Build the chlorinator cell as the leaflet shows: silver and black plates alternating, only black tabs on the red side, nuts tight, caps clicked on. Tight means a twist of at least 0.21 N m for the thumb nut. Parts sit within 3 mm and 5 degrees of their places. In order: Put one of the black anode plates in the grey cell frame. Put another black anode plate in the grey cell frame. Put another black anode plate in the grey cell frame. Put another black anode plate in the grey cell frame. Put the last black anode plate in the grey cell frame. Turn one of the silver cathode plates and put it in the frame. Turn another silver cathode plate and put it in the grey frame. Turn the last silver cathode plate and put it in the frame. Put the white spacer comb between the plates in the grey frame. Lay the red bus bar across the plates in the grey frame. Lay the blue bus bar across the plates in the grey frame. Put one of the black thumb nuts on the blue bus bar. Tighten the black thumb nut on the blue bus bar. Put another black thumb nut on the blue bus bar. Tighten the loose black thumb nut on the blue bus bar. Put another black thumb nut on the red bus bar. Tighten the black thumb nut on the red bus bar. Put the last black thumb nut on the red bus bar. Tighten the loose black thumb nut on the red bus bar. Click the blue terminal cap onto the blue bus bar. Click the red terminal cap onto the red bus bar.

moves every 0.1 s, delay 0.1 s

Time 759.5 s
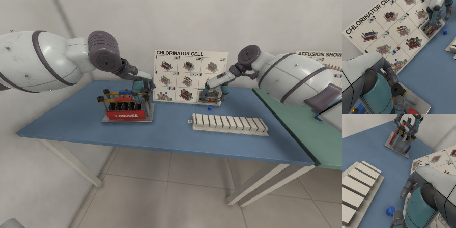C540 R556585380501600500402500517019t525531633i525586635m509554593e620547277 L468570364500600499455499411016t525467633i526418635m509444587e348528302

Lt499493499i501507499
Li503506498
Lt498493498i504506498
Lt496493498i505506498
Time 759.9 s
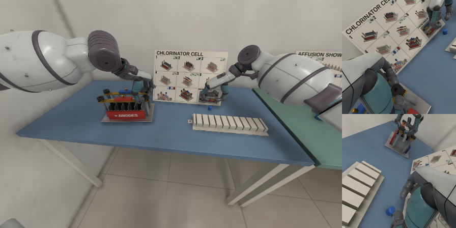C540 R556585380501600500402500517019t525531633i525586635m509554593e620547277 L468570364500600499455499411013t523466634i528421635m509444587e348528302

Lt495492498i505507498
Lt494491498i505508498
Lt495490498i504508497
Lt497490498i503508498
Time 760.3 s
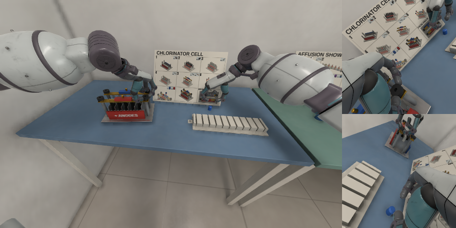C540 R556585380501600500402500517019t525531633i525586635m509554593e620547277 L468570364500600499455499411010t515464633i535424635m509444587e347528302

Lt499491498
Lt497499500i503500500
Lt496502500i504497500
Lt497503500i503496500
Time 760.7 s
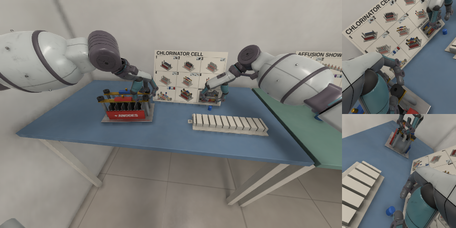C540 R556585380501600500402500517019t525531633i525586635m509554593e620547277 L468570364500600499455499411006t510461633i540426635m509444587e348528302

Lt502504500i499494500
Lt509505500i492493500
Lt515505500i487494500
Lt514503500i487496500
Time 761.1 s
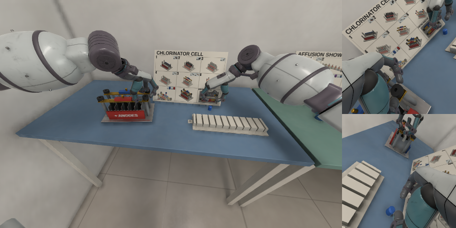C540 R556585380501600500402500517019t525531633i525586635m509554593e620547277 L468570364500600499455499411015t514466633i537418635m509444587e348528302

Lt509500499i492501499
Lt504496499i497506499
Lt501493498i499509498
Lt499493499i500508499
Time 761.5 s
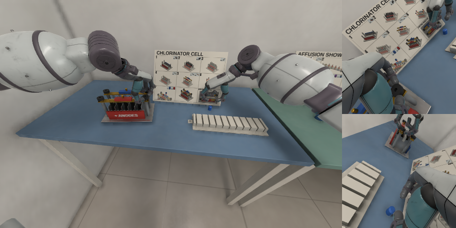C540 R556585380501600500402500517019t525531633i525586635m509554593e620547277 L468570364500600499455499411015t525467633i527420634m509444587e348528302

Li501505499
Lt497494499i503505499
Lt496493498i505505498
Lt495493498i506506498
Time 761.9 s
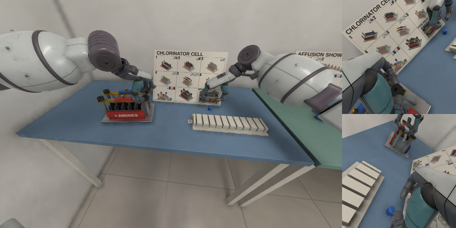C540 R556585380501600500402500517019t525531633i525586635m509554593e620547277 L468570364500600499455499411012t523465634i528421635m509444587e348528302

Lt494492498i505507498
Lt495491498i505507498
Lt495491498i503507498
Lt497491498i502507498
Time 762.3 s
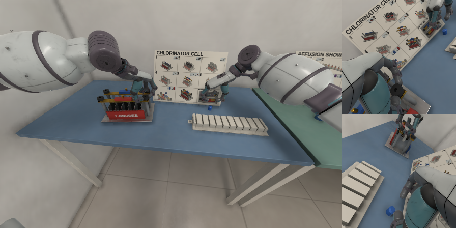C540 R556585380501600500402500517019t525531633i525586635m509554593e620547277 L468570364500600499455499411009t515463633i537424635m509444587e347528302

Lt496497500i503501500
Lt496500500i504498500
Lt496502500i503496500
Lt500504500i501495500
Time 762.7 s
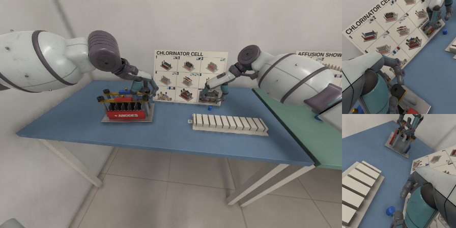C540 R556585380501600500402500517019t525531633i525586635m509554593e620547277 L468570364500600499455499411007t509461634i541425635m509444587e348528302

Lt507505500i495494500
Lt513505500i488493500
Lt515504500i486495500
Lt511501500i490499500
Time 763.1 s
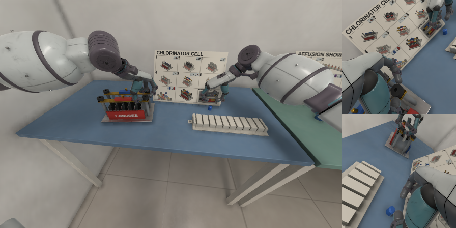C540 R556585380501600500402500517019t525531633i525586635m509554593e620547277 L468570364500600499455499411016t517467634i534417635m509444587e348528302

Lt506498499i496504499
Lt502494499i499508499
Lt501493498i500508498
Lt499493499i501506499
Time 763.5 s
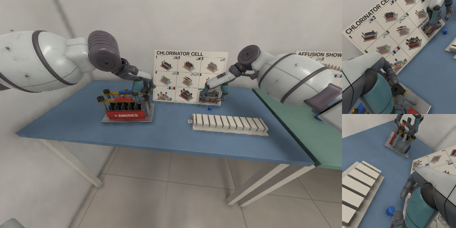C540 R556585380501600500402500517019t525531633i525586635m509554593e620547277 L468570364500600499455499411014t525466633i527421634m509444587e348528302

Lt498494499i502505499
Lt496494498i503505498
Lt495493498i505506498
Lt494492498i505507498
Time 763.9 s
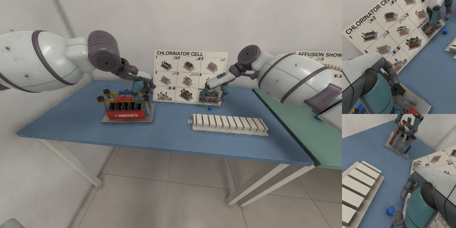C540 R556585380501600500402500517019t525531633i525586635m509554593e620547277 L468570364500600499455499411012t522465634i529421635m509444587e348528302

Lt494491498i505507498
Lt495491498i504507498
Lt496490498i503507498
Li502507498
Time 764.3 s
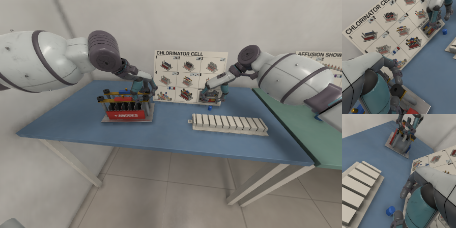C540 R556585380501600500402500517019t525531633i525586635m509554593e620547277 L468570364500600499455499411008t513463634i537425634m509444587e348528302

Lt497499499i504500500
Lt496502500i504496501
Lt498503500
Lt503504500i497494500
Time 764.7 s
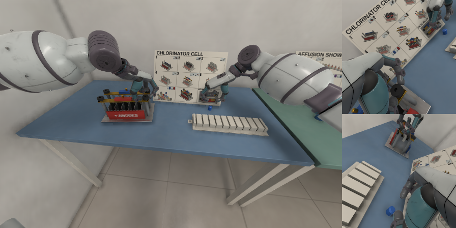C540 R556585380501600500402500517019t525531633i525586635m509554593e620547277 L468570364500600499455499411008t508462633i542424635m509444587e348528302

Lt511505500i491493500
Lt515504500i486494500
Lt513502500i488497500
Lt508499499i493502499
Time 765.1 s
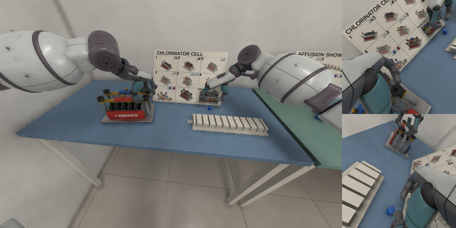C540 R556585380501600500402500517019t525531633i525586635m509554593e620547277 L468570364500600499455499411017t521467633i531416635m509444587e348528302

Lt503496499i497506499
Lt501493498i500509498
Lt499493499
Lt498494499i502506499
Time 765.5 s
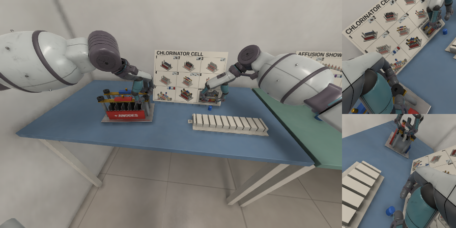C540 R556585380501600500402500517019t525531633i525586635m509554593e620547277 L468570364500600499455499411013t525466633i526421635m509444587e348528302

Lt497494498i503505498
Lt496493498i505506498
Lt494493498i505507498
Lt494492498i505507498
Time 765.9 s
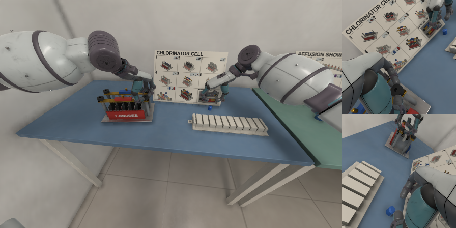C540 R556585380501600500402500517019t525531633i525586635m509554593e620547277 L468570364500600499455499411012t521465633i531421635m509444587e348528302

Lt495491498i505508498
Lt496490499
Li502507498
Lt497498500i503501500
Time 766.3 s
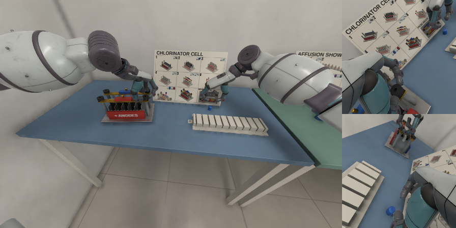C540 R556585380501600500402500517019t525531633i525586635m509554593e620547277 L468570364500600499455499411006t512461633i538426635m509444587e348528302

Lt496502500i504498500
Lt496503500i503496500
Lt500504500i499495500
Lt508505500i493493500
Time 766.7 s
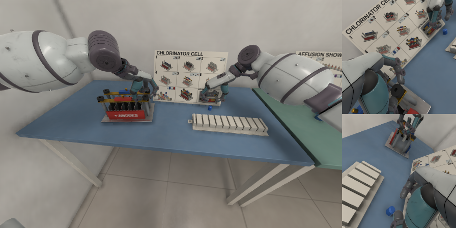C540 R556585380501600500402500517019t525531633i525586635m509554593e620547277 L468570364500600499455499411009t508463634i542423635m509444587e348528302

Lt514505500i487493500
Lt515504500i487495500
Lt510501499i491500499
Lt504497499i496505499
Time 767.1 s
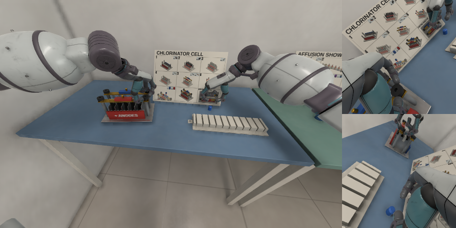C540 R556585380501600500402500517019t525531633i525586635m509554593e620547277 L468570364500600499455499411018t523468634i529416635m509444587e348528302

Lt501493499i499508499
Lt499492499i501508499
hold
Lt498494498i503505498
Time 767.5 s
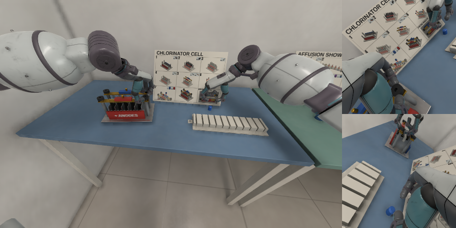C540 R556585380501600500402500517019t525531633i525586635m509554593e620547277 L468570364500600499455499411013t525466634i526421635m509444587e348528302

Lt497494498i504506498
Lt495493498i505506498
Lt494492498i505507498
Lt494491498i505507498
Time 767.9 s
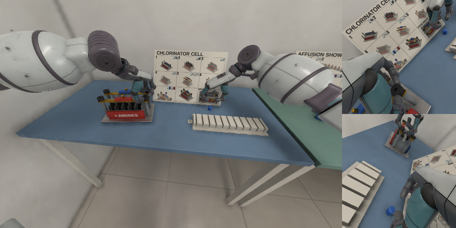C540 R556585380501600500402500517019t525531633i525586635m509554593e620547277 L468570364500600499455499411011t520465634i532422635m509444587e348528302

Lt495491498i504507498
Lt497491498i503507498
Lt496497500i503502500
Lt496500500i503499500
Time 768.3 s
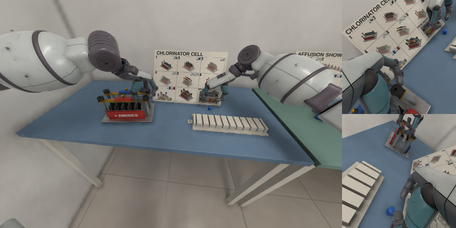C540 R556585380501600500402500517019t525531633i525586635m509554593e620547277 L468570364500600499455499411006t512461633i539426634m509444587e348528302

Lt496502500i503496501
Lt499503499i502495500
Lt505504500i496494500
Lt512505500i490493500
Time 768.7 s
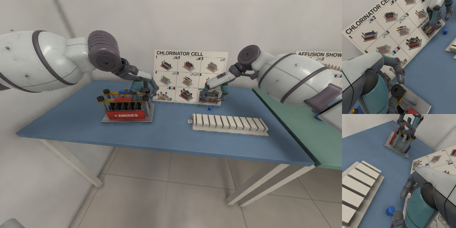C540 R556585380501600500402500517019t525531633i525586635m509554593e620547277 L468570364500600499455499411010t508463633i542422635m509444587e348528302

Lt515504500i486495500
Lt512502500i489498500
Lt507498499i494503499
Lt502495499i498507499
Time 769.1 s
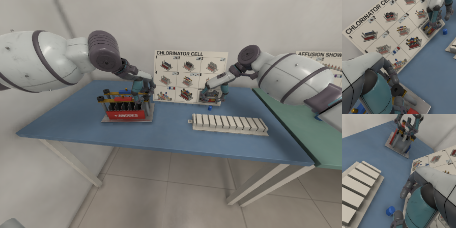C540 R556585380501600500402500517019t525531633i525586635m509554593e620547277 L468570364500600499455499411017t524468633i527417635m509444587e348528302

Lt501493499i500508499
Lt499493499i501506499
Li502505499
Lt497494498i503505498
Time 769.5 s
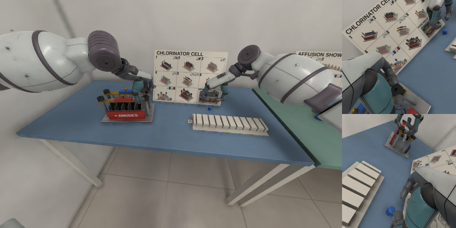C540 R556585380501600500402500517019t525531633i525586635m509554593e620547277 L468570364500600499455499411013t524465634i527421635m509444587e348528302

Lt496494498i505506498
Lt494493498i505506498
Lt494492498i505507498
Lt495491498i505507498
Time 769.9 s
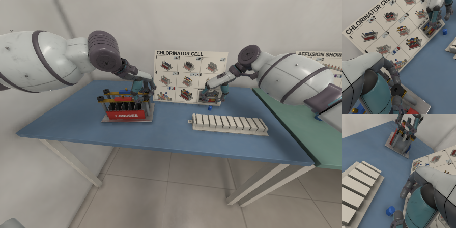C540 R556585380501600500402500517019t525531633i525586635m509554593e620547277 L468570364500600499455499411011t518465633i533423635m509444587e348528302

Lt496490498i504508498
hold
Lt497498500i503500500
Lt496501500i503496500
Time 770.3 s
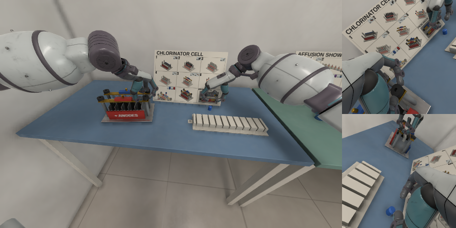C540 R556585380501600500402500517019t525531633i525586635m509554593e620547277 L468570364500600499455499411006t511461633i540427635m509444587e348528302

Lt497502500i503496500
L500501501t502504500i499494500
Lt509505500i492494500
Lt515505500i487494500
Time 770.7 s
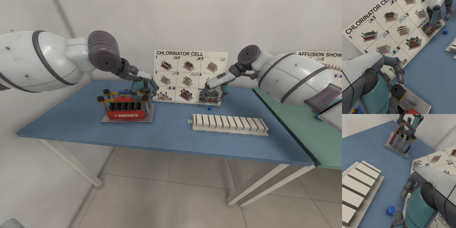C540 R556585380501600500402500517019t525531633i525586635m509554593e620547277 L468570364500600499455499411011t510464633i541421635m509444587e348528302

Lt514503500i487496500
Lt509500499i492501499
Lt504496499i497505499
Lt501493499i499508499
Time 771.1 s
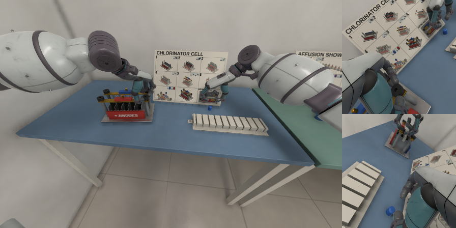C540 R556585380501600500402500517019t525531633i525586635m509554593e620547277 L468570364500600499455499411017t525468633i527417634m509444587e348528302

Lt499493499i500508499
Li502506499
Lt498494498
Lt496493498i504506498
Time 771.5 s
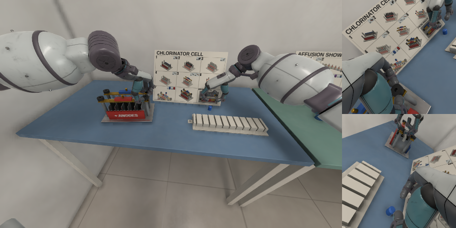C540 R556585380501600500402500517019t525531633i525586635m509554593e620547277 L468570364500600499455499411013t524466634i527421635m509444587e347528302

Lt495492498i505506498
Lt494491498i506507498
Lt494490498i505508498
Lt496490498i504508498
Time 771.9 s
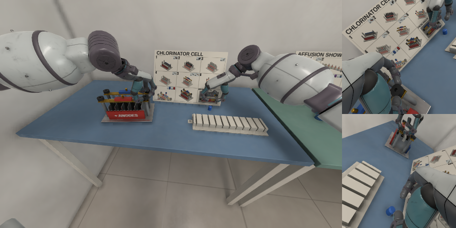C540 R556585380501600500402500517019t525531633i525586635m509554593e620547277 L468570364500600499455499411011t517464634i535423635m509444587e347528302

Lt497490498
Lt497497500i503501500
Lt496500499i503498500
Lt496502499i503496500
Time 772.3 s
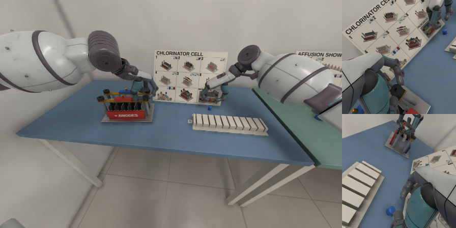C540 R556585380501600500402500517019t525531633i525586635m509554593e620547277 L468570364500600499455499411006t510461634i540426635m509444587e348528302

Lt500503500i501496500
Lt507504500i495494500
Lt514505500i489494500
Lt515504500i486495500
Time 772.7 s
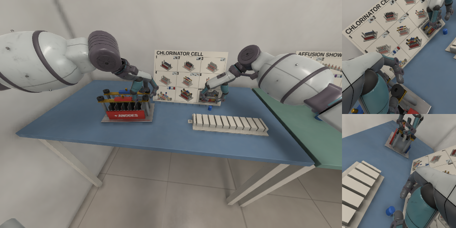C540 R556585380501600500402500517019t525531633i525586635m509554593e620547277 L468570364500600499455499411013t512465633i539420635m509444587e348528302

Lt511502500i490499500
Lt505498499i495503499
Lt502494499i499507499
Lt501492498i500508498
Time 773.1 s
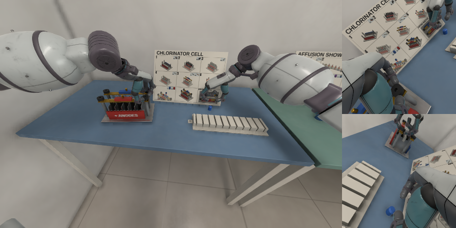C540 R556585380501600500402500517019t525531633i525586635m509554593e620547277 L468570364500600499455499411016t525467633i527418634m509444587e348528302

Lt499493499i501506499
Lt498494498i502506498
Lt496494498i504506498
Lt495493498i505506498
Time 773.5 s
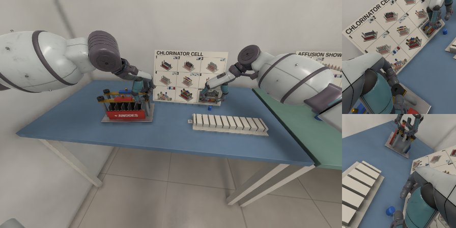C540 R556585380501600500402500517019t525531633i525586635m509554593e620547277 L468570364500600499455499411013t524466633i528421635m509444587e347528302

Lt494492498i505507498
Lt495491498i505507498
Lt495490498i504507498
Li503507498
